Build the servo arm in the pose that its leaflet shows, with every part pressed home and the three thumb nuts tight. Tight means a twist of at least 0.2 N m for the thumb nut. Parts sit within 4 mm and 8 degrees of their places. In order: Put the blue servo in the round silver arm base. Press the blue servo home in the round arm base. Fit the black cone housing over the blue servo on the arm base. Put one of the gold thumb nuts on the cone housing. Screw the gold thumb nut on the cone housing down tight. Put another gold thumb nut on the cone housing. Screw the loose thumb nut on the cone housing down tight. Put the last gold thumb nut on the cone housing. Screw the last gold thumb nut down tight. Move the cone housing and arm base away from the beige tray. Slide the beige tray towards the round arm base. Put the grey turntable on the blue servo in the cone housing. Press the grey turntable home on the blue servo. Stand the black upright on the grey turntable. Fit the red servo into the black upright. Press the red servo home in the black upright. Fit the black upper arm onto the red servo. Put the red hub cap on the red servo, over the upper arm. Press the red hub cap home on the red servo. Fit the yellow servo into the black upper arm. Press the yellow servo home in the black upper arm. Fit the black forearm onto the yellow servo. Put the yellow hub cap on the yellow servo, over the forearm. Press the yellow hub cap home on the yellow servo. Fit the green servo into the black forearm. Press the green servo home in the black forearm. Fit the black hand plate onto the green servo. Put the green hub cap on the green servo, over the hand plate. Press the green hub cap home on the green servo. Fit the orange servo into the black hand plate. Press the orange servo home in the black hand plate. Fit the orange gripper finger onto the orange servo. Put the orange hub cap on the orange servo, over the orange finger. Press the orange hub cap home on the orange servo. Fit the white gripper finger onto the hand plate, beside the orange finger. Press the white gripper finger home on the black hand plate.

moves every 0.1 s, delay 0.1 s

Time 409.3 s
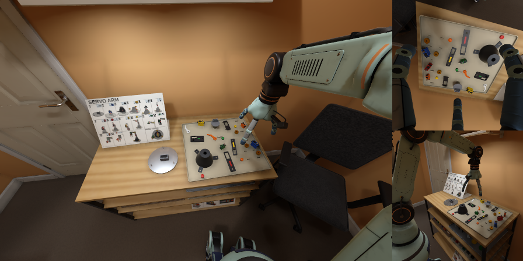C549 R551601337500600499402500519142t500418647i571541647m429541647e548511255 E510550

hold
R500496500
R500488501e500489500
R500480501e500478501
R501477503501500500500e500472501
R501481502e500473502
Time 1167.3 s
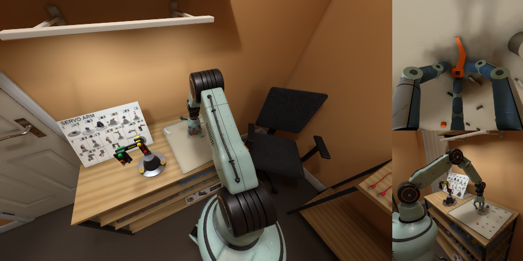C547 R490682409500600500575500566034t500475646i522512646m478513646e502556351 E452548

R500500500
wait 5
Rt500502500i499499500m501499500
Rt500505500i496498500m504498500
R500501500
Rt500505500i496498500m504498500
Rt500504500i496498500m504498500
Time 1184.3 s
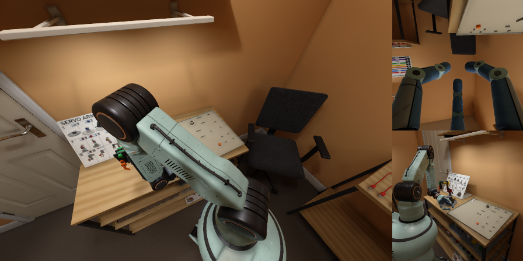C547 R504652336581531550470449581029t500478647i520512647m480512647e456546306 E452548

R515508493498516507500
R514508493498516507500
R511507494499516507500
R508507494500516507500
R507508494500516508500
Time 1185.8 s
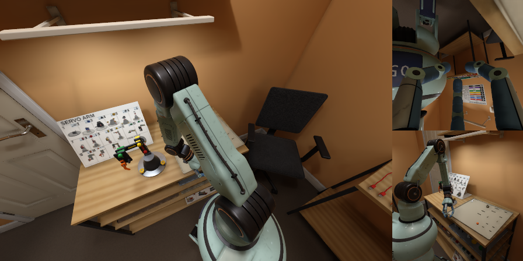C547 R513666326570569479564455563029t500478647i520512647m480512647e478538325 E452548

R497506505504515508500
R497505508505514508500
R496505510506515508500
R496504511506515508500
R496503512506514508500
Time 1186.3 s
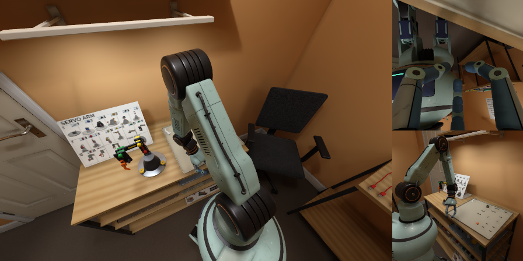C547 R510670330550581468585462537029t500478647i520512647m480512647e487536329 E452548

R497503514506514508500
R498503515507515508500
R499501518508514507500
R500500520508514507500
R500500521508515507500
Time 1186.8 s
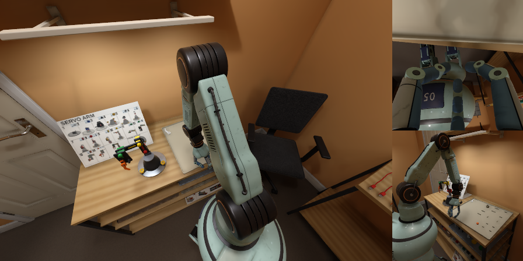C547 R508671338529590469596472507029t500478647i520512647m480512647e496533331 E452548

R501499521508515506500
R503498522509514505500
R505498523510514505500
R508496525510514505500
R510494526509514505500
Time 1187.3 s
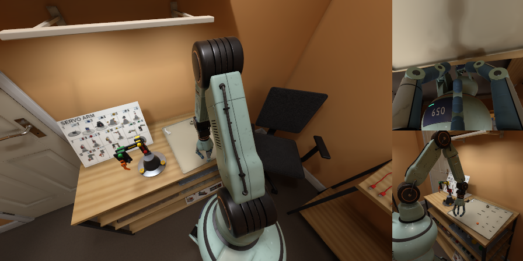C547 R509671351512597479596483476029t500478647i520512647m480512647e505530331 E452548

R511494526510514504500
R513494526510514503500
R516495528509513503500
R520497528508510503500
R526500528506507502500
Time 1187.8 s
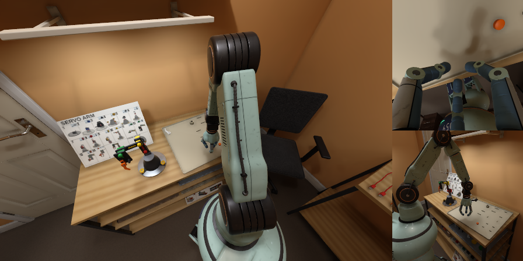C547 R516668366501600494587496451029t500478647i520512647m480512647e513528331 E452548

R532503528504505501500
R534505527
R532506523
R523505515
R514503509
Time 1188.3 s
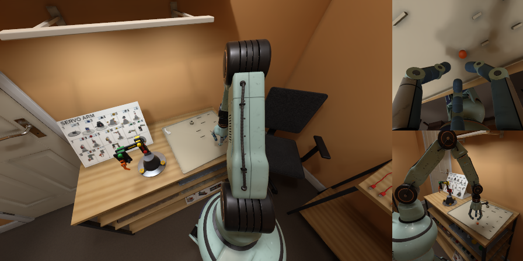C547 R533670380499600499584500446029t500478647i520512647m480512647e524532337 E452548

R506501505
hold
hold
hold
R500502500500498500500
R499506500500495500500
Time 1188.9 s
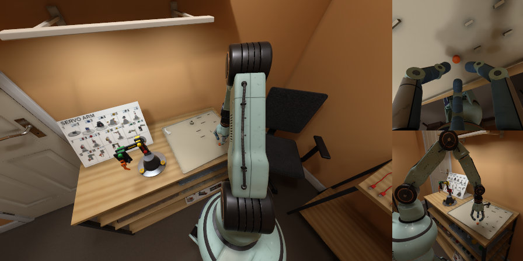C547 R535671382499600499584500446029t500478647i520512647m480512647e526534338 E452548

R499511501500492500500
R498515502500490499500
R498517502501491499500
R499517501501493500500
R500513501500496500500
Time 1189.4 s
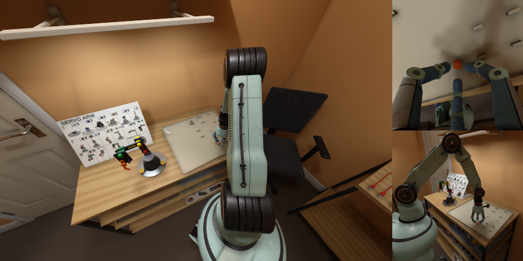C547 R535677383500600500591500458029t500478647i520512647m480512647e526538342 E452548

R500508500
hold
hold
R500500500
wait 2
R500501500
hold
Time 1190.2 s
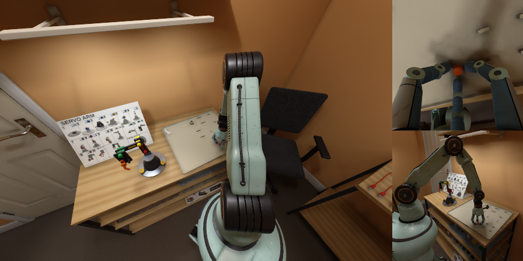C547 R534681383500600500592500462029t500478647i520512647m480512647e526541345 E452548

R500502500
R500502500
R500502500
R500502500
R500502500
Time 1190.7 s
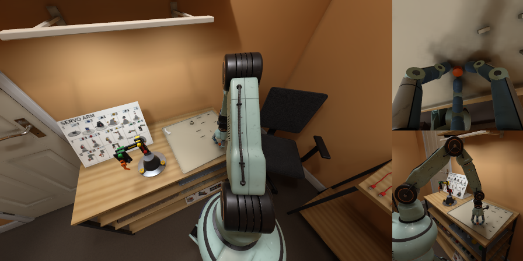C547 R534682383500600500592500462029t500478647i520512647m480512647e526541345 E452548

R500500500i499500500m500499500
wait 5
Rt500505500i496497500m505498500
hold
R500501500t500505500i495497500m505498500
Rt500505500i495497500m505497500
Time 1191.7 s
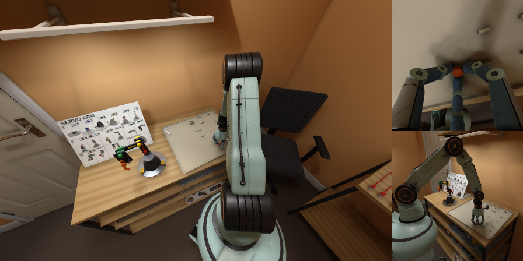C547 R534682383500600500592500462020t500482647i516509647m484509647e526541345 E452548

Rt500505500i495497500
Rt500503500i495497500m505497500
R500501500t500503498i496497497m504498497
Rt500506497i492495495m508495495
Rt500507496i491495494m509495494
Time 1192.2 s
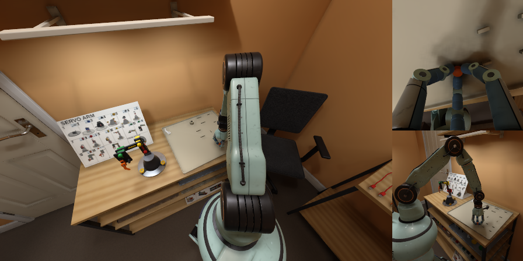C547 R534682383500600500592500462014t500485647i513507647m487508647e526541345 E452548

Rm508496496
Ri492496496
hold
hold
R500498500
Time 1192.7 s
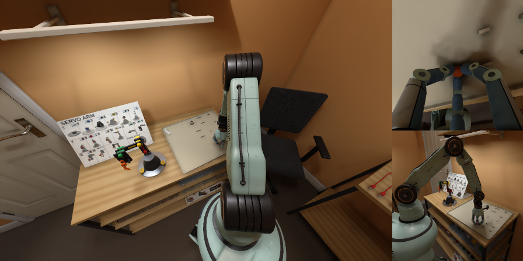C547 R534682383500600500592500462013t500486646i513507646m487508646e526542345 E452548

R500495500
R500490500
R500484499
R496478497
R491474494
